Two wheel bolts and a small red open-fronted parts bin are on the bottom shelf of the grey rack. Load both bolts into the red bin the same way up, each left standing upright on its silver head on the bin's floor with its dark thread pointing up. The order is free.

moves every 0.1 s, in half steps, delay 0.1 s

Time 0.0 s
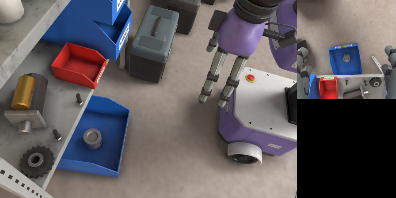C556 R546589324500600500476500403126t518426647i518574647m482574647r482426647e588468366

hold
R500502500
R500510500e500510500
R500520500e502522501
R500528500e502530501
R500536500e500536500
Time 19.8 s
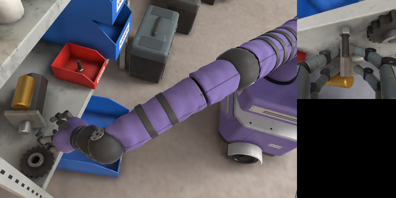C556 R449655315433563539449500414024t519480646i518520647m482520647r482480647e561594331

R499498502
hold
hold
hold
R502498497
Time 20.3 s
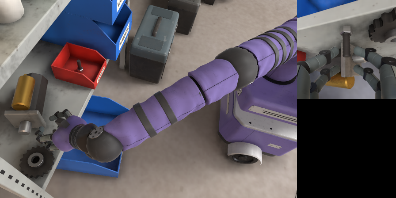C556 R449655316433563539449500414024t519480646i518520647m482520647r482480647e560594331

hold
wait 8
Rt500503501i500496500m500496500r500504500
Rt500504501i500494500m500495500r500505500
Rt500504500m500495500r500505500
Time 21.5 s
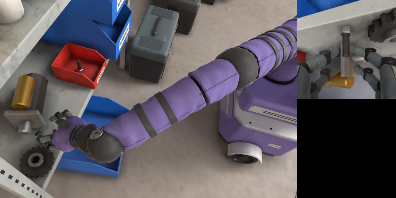C556 R449655315433563539449500414023t519481646i518520647m482520647r482480647e560594331

Rt500506500i500494500m500495500r500505500
Rt500506500i500494500m500495500r500505500
Ri500494500m500495500r500505500
R501500498t500500499i500499500m500494500r500506500
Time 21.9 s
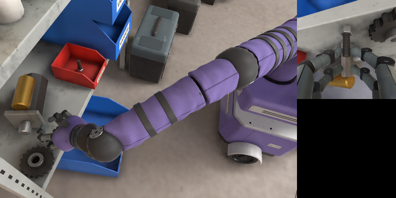C556 R449655316433563540449500414011t519487647i518514647m482513647r482487647e560594331

Rt500499499i500499499m500494500r500506500
R501500498m500494500r500506500
Rt500504499i500493498m500497499r500503499
Rt500508498i500489496m500494496r500506496
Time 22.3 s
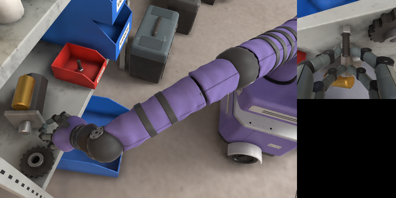C556 R449655315433563539449500414012t519486647i518514647m482507647r482493647e560594331

R500500500t500510496i500485494m500490494r500510494
Rt500510496
hold
R499498502
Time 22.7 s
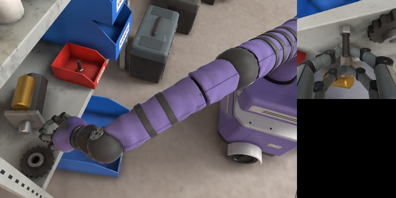C556 R449655315433563539449500414009t519487647i518512647m482506646r482494646e560594331

R502494501
R507480500
R516462499
R527446504500498500500
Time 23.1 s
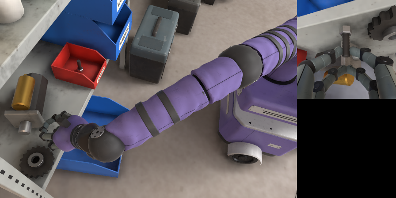C556 R450652315433563539449500414009t519487647i518512647m482506646r482494646e561591331

R535440517500496500500
R541450546500494500500
R544470574500492500500
R543484588501490498500
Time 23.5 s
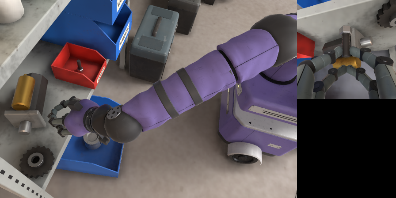C556 R458641322431562536453500412009t519487647i518512647m482506646r482494646e569570330

R544496594501488498500
R542500597500488500500
R542500597500486500500
R540502593501486498500
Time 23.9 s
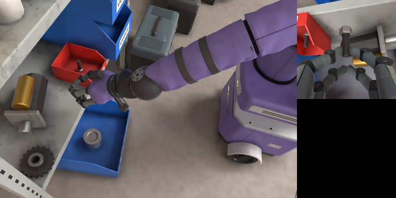C556 R466640341428562531461500408009t519487647i518512647m482506646r482494646e578553332

R533504596499490497500
R515504598499490497500
R497500595500490500500e487562466
R483498581502492501500e471552489
